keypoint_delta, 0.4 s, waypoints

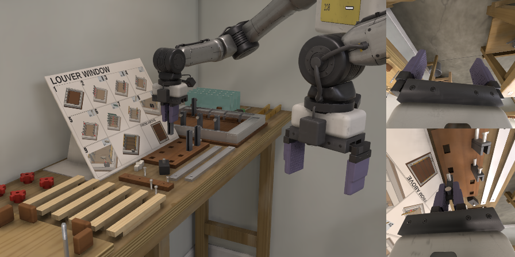R -71 345 1298, 0 100 0, 89 0 -46, 14. L 197 255 624, 0 100 0, 66 0 -75, 94. Base. Camera 453, 0 28 96, 100 0 0

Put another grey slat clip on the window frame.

R517444548506499498497499503 L500500500 B500500500
